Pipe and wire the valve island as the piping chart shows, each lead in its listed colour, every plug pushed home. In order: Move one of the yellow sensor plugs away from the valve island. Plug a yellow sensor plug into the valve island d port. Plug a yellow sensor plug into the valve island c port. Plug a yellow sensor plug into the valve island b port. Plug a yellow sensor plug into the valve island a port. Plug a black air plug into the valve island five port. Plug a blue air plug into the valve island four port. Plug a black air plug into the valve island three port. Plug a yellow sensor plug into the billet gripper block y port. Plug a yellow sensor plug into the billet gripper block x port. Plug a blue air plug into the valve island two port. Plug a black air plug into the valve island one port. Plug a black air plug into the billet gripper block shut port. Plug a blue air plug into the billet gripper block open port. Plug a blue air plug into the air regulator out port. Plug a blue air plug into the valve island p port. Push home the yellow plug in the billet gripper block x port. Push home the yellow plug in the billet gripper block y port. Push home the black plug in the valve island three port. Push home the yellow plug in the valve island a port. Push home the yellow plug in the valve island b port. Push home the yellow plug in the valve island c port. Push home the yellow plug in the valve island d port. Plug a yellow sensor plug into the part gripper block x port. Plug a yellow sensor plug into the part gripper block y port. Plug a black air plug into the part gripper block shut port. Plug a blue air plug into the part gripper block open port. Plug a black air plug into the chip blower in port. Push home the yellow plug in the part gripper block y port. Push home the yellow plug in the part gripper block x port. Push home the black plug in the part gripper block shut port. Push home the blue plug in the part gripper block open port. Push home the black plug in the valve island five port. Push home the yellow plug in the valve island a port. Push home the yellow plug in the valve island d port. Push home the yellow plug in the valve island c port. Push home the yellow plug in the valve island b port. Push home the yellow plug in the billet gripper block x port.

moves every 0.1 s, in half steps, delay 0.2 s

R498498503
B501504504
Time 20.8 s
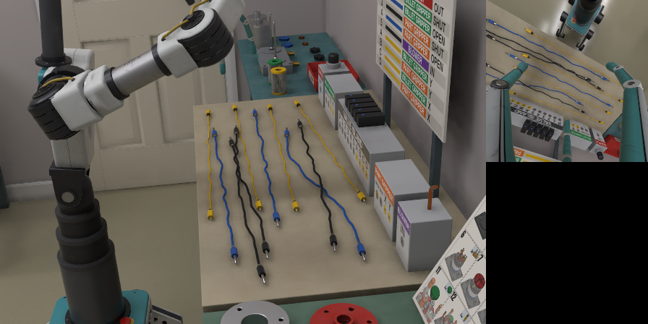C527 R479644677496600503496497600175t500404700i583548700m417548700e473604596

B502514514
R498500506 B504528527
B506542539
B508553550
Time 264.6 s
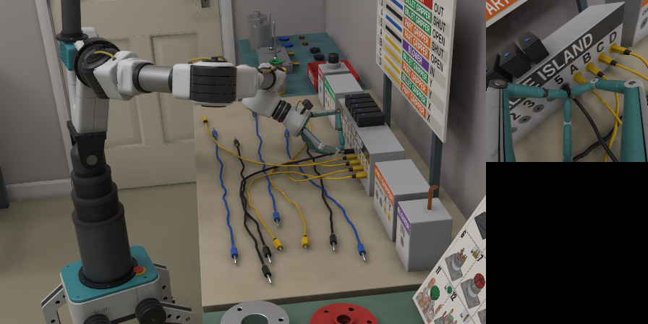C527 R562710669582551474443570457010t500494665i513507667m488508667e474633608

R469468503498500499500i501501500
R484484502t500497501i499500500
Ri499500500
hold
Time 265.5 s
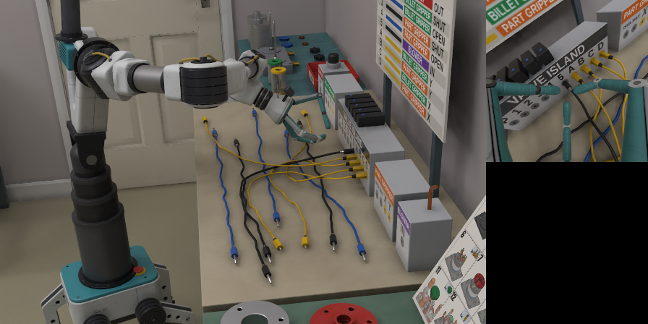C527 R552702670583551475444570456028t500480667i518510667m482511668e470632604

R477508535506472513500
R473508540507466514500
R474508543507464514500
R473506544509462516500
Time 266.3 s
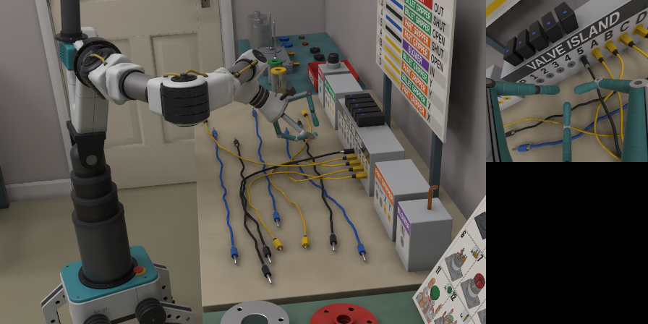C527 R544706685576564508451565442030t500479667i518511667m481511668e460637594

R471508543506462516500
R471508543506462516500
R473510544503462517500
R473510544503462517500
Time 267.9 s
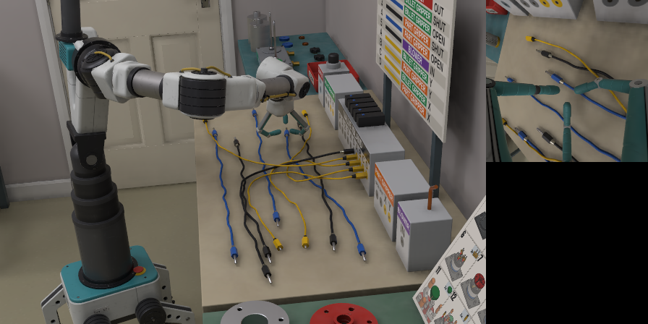C527 R520718719514585550492552415030t500479667i518511667m481511668e468637602

hold
R494498506500498500500
hold
hold
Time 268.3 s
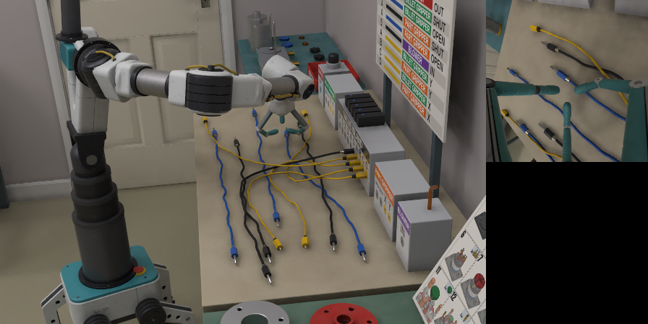C527 R518718721507586550497551414030t500479667i518511667m481511668e472637605

hold
R499500509496500499500
R503504521488500499500
R507510541477500502500
R510516557470500502500
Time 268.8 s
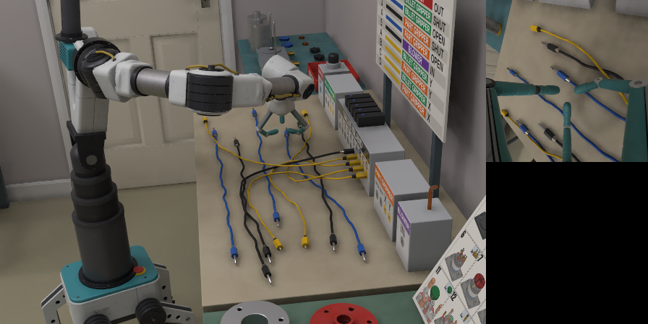C527 R518719722507586550498550413030t500479667i518511667m481511668e472637606

R511520563466500501500
R510522557468500500500t500502500i498499500m502498500
R505524539476500501500t500503499i497498499m504498498
R500526522486500500500t500502500i499499500m502499500
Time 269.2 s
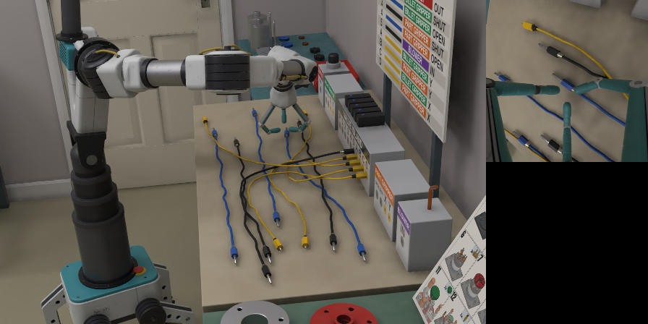C527 R520723730506594534497535406030t500479667i518511667m481511668e482631620

R493524507t500503498i496498498m504498498
R487518501501500498500t500500501i500500501m499500501
R484510499510498499500
R483504496517498499500m498501501
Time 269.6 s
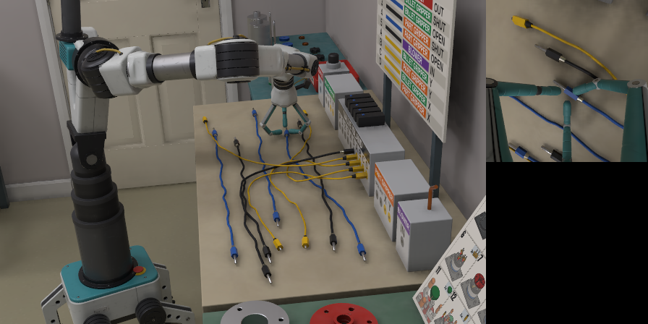C527 R520728733505596526497526404022t500482666i515509666m485509666e488629631

R489500495527496499500
R493500493534494499500
R497504493534494499500
R500504493527496499500
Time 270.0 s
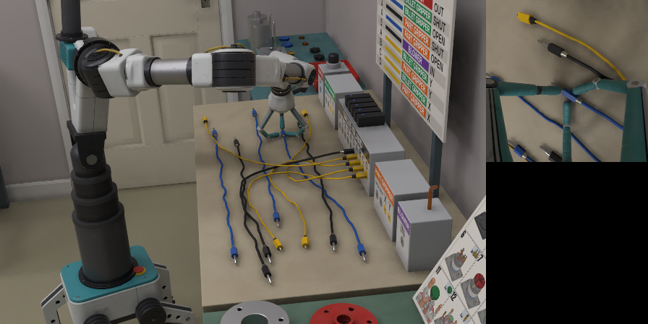C527 R518729733505593537499537407025t500481668i516509668m483509667e486632626

R499506497517498499500
R498508499
Ri502502501
Ri502503502m500503502
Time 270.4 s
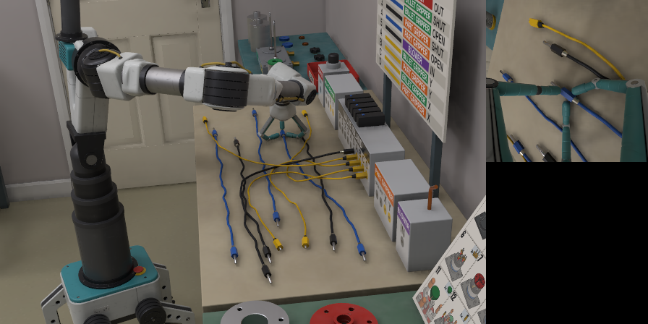C527 R518728733504586551501550414023t500481668i515508666m483508666e481640616

hold
Ri502504503m500504503
hold
Ri502505503m500505504
R500504500500496500500i503505503
R500502500500494500500m500505504
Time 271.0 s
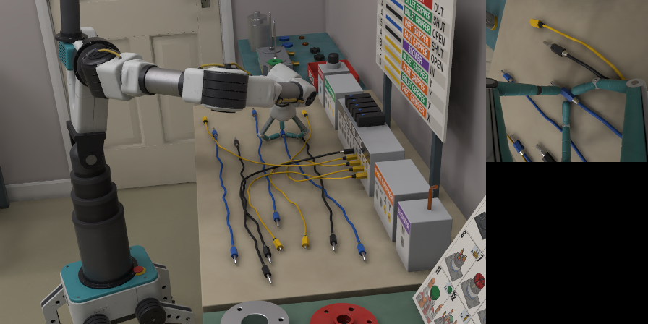C527 R518728733504586551501551414023t500481668i516508666m484508666e481640616

R501506498500492500500i503505503m500506503
R501510498500492500500t500503500i499501502m503502502
R499512497t500503499i498499500m504500499
Rt500509495i490494495m511495494
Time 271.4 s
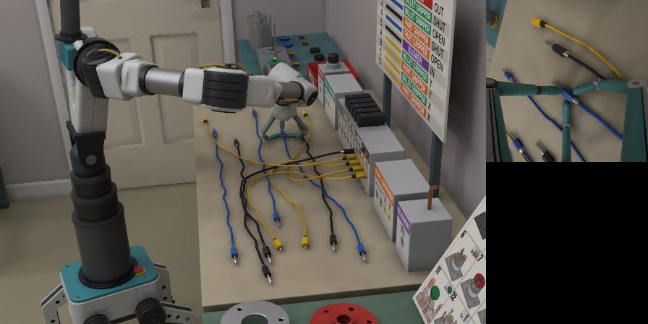C527 R518728733503586551504551414024t500481668i516510667m483508668e481640616

Rt500515491i483490490m518491489
R497508501500498500500t500511494i488494493m513494493
Rt500506498i491496495m511496495
Ri490496495
